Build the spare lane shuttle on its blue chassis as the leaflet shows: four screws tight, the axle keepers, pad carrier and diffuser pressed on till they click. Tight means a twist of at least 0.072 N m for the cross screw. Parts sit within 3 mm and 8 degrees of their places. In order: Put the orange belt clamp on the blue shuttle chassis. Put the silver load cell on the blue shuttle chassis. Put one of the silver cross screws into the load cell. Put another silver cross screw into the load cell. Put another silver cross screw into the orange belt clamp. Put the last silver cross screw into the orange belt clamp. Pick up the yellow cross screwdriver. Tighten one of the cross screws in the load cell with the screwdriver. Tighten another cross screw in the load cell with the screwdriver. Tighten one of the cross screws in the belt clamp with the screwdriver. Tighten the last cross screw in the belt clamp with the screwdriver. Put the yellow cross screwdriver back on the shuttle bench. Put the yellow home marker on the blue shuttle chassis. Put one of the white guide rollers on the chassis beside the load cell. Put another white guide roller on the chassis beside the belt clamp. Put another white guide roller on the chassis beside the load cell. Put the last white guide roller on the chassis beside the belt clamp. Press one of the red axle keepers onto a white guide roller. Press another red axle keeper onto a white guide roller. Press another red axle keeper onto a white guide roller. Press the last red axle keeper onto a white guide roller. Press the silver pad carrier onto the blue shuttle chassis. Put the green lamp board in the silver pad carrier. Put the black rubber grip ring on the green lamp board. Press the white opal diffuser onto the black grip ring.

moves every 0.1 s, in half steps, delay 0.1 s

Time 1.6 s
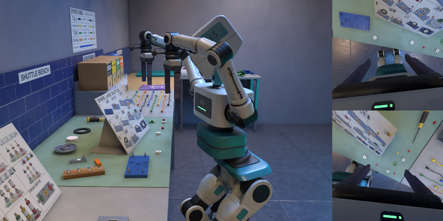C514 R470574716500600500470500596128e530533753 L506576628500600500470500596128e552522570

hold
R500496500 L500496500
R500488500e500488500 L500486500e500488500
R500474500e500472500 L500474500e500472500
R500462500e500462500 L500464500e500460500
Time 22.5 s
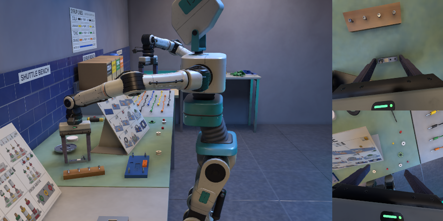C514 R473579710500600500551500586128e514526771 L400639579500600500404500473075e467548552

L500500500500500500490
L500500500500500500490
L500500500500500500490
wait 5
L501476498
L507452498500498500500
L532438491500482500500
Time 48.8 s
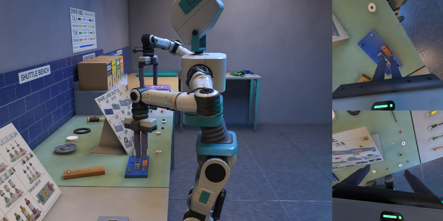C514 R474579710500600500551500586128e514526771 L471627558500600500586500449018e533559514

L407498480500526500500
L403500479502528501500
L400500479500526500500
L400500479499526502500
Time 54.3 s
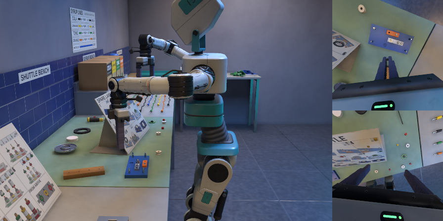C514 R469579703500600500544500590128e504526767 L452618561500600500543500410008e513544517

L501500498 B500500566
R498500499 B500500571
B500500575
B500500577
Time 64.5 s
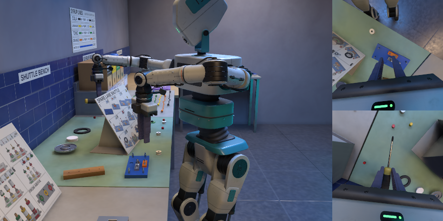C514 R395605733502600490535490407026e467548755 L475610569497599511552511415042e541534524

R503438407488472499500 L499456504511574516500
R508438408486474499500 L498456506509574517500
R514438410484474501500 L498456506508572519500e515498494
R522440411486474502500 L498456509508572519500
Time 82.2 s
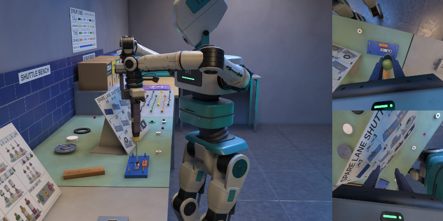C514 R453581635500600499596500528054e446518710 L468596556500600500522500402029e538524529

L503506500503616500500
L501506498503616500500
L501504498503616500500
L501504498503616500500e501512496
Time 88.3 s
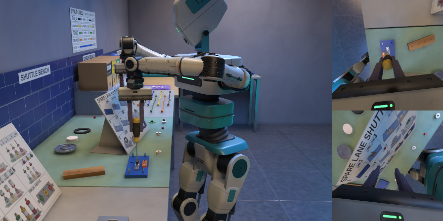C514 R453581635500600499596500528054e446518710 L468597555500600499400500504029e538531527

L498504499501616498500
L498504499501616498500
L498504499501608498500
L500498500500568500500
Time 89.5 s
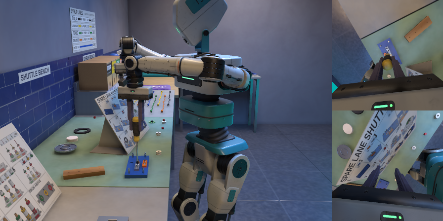C514 R453581635500600499596500528054e446518710 L469595555500600500402500521029e538531527

L499500502500386500500
L499500502500386500500e502484504
L499500502500386500500
L498500503500386500500
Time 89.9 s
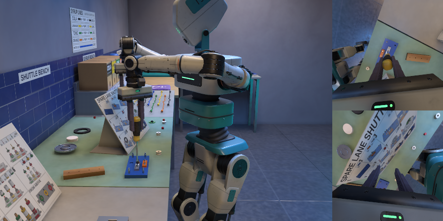C514 R453581635500600499596500528054e446518710 L469595556501600500421501439029e538528528

L498500503500386500500
L499500502500386500500e502480507
L497498500499388502500
L497498500498388499500
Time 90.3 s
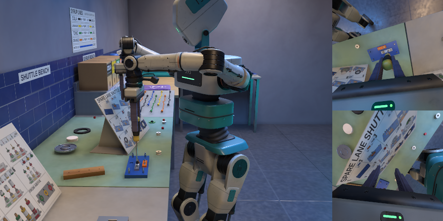C514 R453581635500600499596500528054e446518710 L468596556500600501495501400029e538525529

L498500499498386499500
L498500499500386500500
L498498499500386500500e503478510
L498498499500386500500
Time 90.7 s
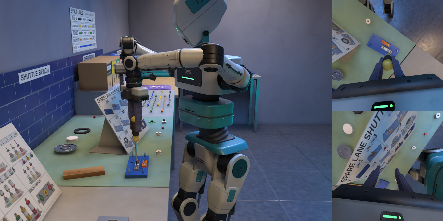C514 R453581635500600499596500528054e446518710 L468595556500600500572500431029e538522530

L498500499498386499500
L500500497500386500500
L500500497500394500500
L501508498500434500500
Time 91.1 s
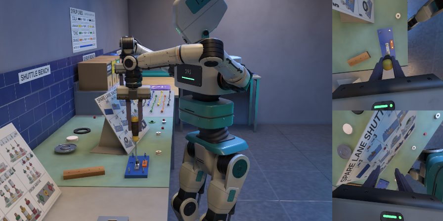C514 R453581635500600499596500528054e446518710 L467595555500600500600500510029e538517533

L500514500
hold
L500506500500500500500
hold
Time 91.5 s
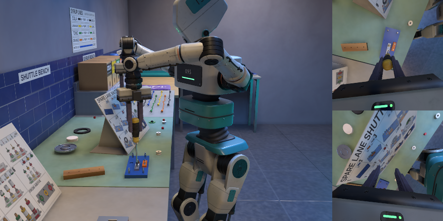C514 R453581635500600499596500528054e446518710 L467597555500600500592500538029e538516533

hold
L500506500500548500500
L500506500500596500500e499514492
L502506501502614501500
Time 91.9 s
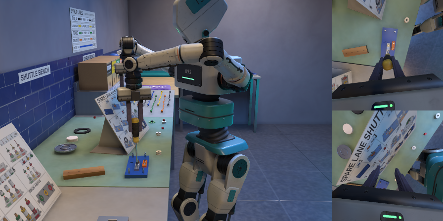C514 R453581635500600499596500528054e446518710 L467597556501600500599500516029e538517533

L502506501502616501500
L502506501500616500500
L502506501502616501500
L502504501502616501500e503518490
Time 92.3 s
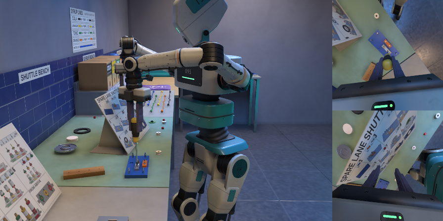C514 R453581635500600499596500528054e446518710 L468597556501600499576499436029e538521531

L502504501502616501500
L502504501503616500500
L503504500503616500500
L503504500503616500500e503516492
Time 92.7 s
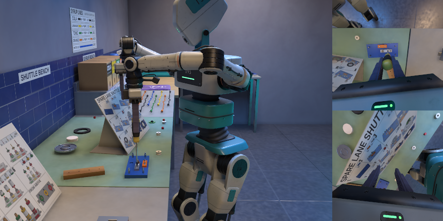C514 R453581635500600499596500528054e446518710 L468597556500600499501499400029e538525529

L503504500503618500500
L503504500503618500500
L501504498503616500500
L501504498503616500500e501512496
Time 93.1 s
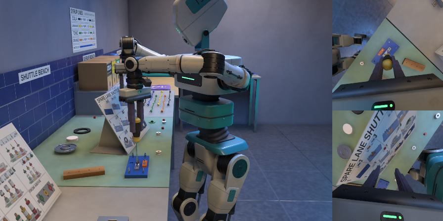C514 R453581635500600499596500528054e446518710 L469597556500600499424500435029e538528528

L501504498501616498500
L501504498501616498500
L501504498501616498500
L501504498503616500500
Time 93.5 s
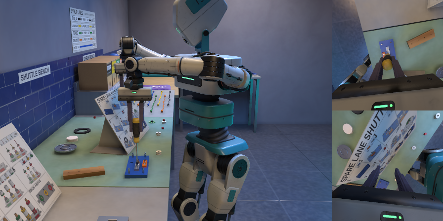C514 R453581635500600499596500528054e446518710 L468597555500600499401500515029e538531527

L500504497501616498500e500510497
L498504499501616498500
L498504499501608498500
L500496500500568500500
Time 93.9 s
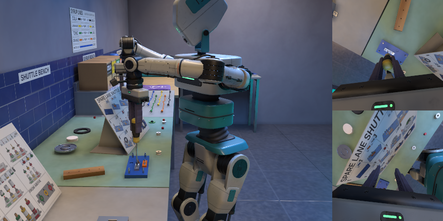C514 R453581635500600499596500528054e446518710 L468597555500600500447500585029e538533526

L503490500500516500500
L503490500500456500500
L500494500500410500500
L502498501500390500500e503484502
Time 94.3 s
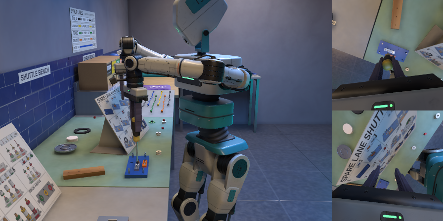C514 R453581635500600499596500528054e446518710 L468595555500600500443500582029e538533526

L502500501500386500500
L502500501500386500500
L500500503500386500500
L500500503500386500500e502484504
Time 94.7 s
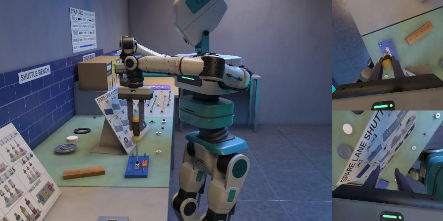C514 R453581635500600499596500528054e446518710 L469595555500600500401500510029e538531527

L500500503500386500500
L500498503500386500500
L500500503500386500500
L498500503500388500500e500482507
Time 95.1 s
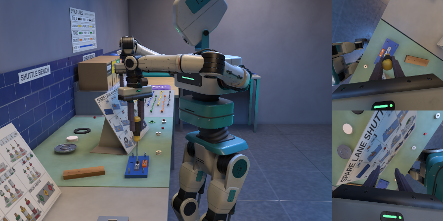C514 R453581635500600499596500528054e446518710 L469595556501600500428500431029e538528528

L496498502500388500500
L497498500500386500500
L497500500500386500500
L498500499500386500500
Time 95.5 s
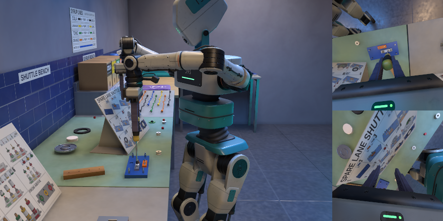C514 R453581635500600499596500528054e446518710 L468595556500600501505501400029e538525529

L498498499498386499500e500478510
L497498500498386499500
L497500500498386499500
L498500499500386500500
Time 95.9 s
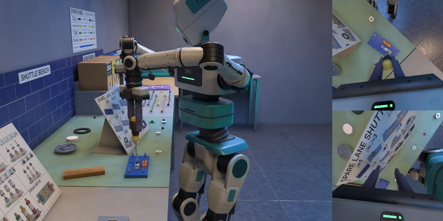C514 R453581635500600499596500528054e446518710 L467595556501600500579500439029e538521531

L500500497499386502500e503478510
L500500497500386500500
L501500498498394499500
L501506498500434500500
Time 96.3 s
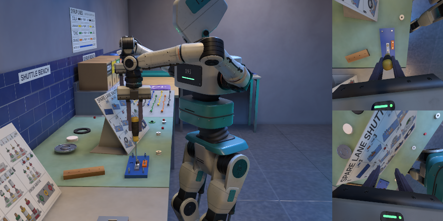C514 R453581635500600499596500528054e446518710 L467596555500600500598500520029e538517533

L500512500500478500500
L500510500
L498506499500500500500
hold
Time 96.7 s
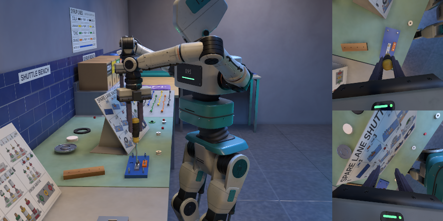C514 R453581635500600499596500528054e446518710 L467597555500600500592500538029e538516533

hold
L500506500500548500500
L500506503500596500500
L502506501502614501500e503516490
L502506501502616501500
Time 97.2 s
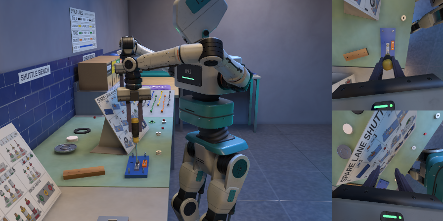C514 R453581635500600499596500528054e446518710 L467597556501600500600499505029e537518533

L502506501502616501500
L502506501502616501500
L502504501502616501500
L502504501502616501500
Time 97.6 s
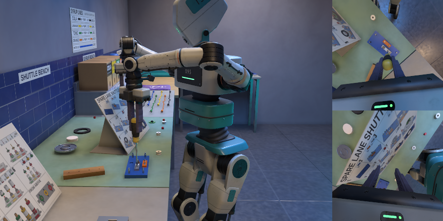C514 R453581635500600499596500528054e446518710 L468597556500600500569499428029e538522530

L502504501502618501500e502516491
L503504500502618501500
L503504500503616500500
L503504500503616500500
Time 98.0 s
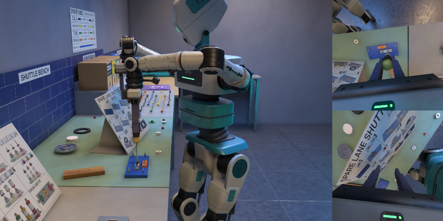C514 R453581635500600499596500528054e446518710 L468597556500600499489499401029e538525529

L503504500503616500500
L501504498501616498500e501512496
L501504498501616498500
L501504498501616498500
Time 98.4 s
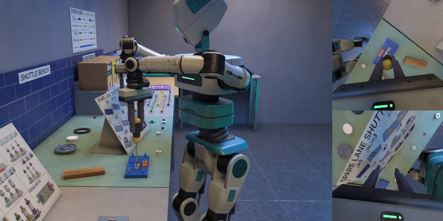C514 R453581635500600499596500528054e446518710 L469597555500600500418500443029e538528527

L501504498501616498500
L501504498501616498500
L501504498501616498500e500510497
L500504497501616498500
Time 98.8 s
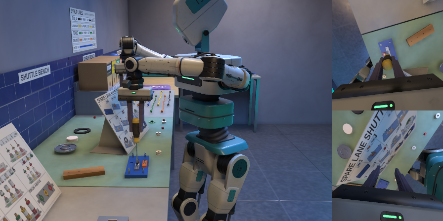C514 R453581635500600499596500528054e446518710 L468597555500600500403500526029e538532526

L500504497501616498500
L498502499501608498500
L500496500500568500500
L503490500500518500500
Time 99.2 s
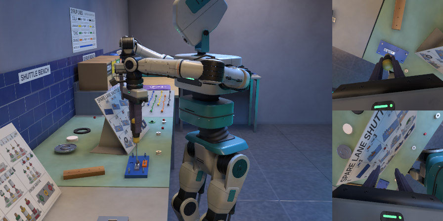C514 R453581635500600499596500528054e446518710 L468597555500600500455500589029e537534526

L503490500500458500500
L500496500500410500500e502482504
L502500501500390500500
L502498501501386498500
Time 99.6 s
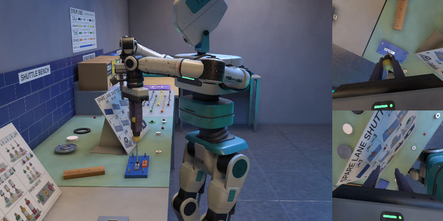C514 R453581635500600499596500528054e446518710 L468596555500600500435500576029e538532526

L502498501501386498500
L500500503500386500500
L500500503499386502500e503484502
L500500503500386500500
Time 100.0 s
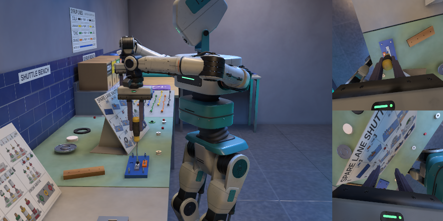C514 R453581635500600499596500528054e446518710 L469596555500600500400500500029e538530527

L500498503500386500500
L499500502500386500500
L498498503500386500500e500482507
L499500502500386500500
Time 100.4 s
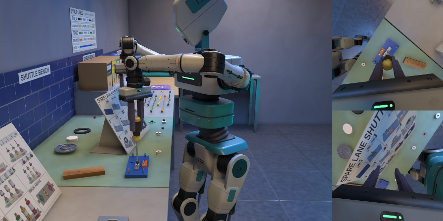C514 R453581635500600499596500528054e446518710 L469596556500600500435500424029e538527528

L499500502500386500500
L497500500500386500500
L497498500500386500500e499476512
L497498500498388499500
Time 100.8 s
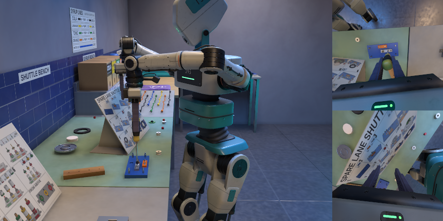C514 R453581635500600499596500528054e446518710 L468596556500600500516500401029e538524529

L498498499498388499500
L498500499500386500500
L500500497500386500500
L498500499500386500500
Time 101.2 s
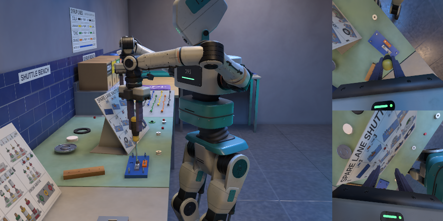C514 R453581635500600499596500528054e446518710 L468596556500600500585500448029e538519531

L498500499500386500500e500476513
L500500497498394499500
L501506498498434499500
L500514500500476500500
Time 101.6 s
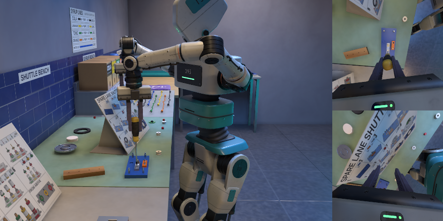C514 R453581635500600499596500528054e446518710 L467596555500600500596500529029e538515534

hold
hold
hold
L500506500500550500500
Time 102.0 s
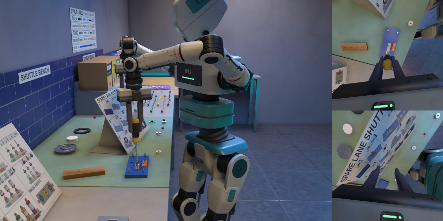C514 R453581635500600499596500528054e446518710 L467597555500600500592500539029e538515534

L500506500500598500500
L502506501502614501500
L502506501502614501500
L502506501502616501500
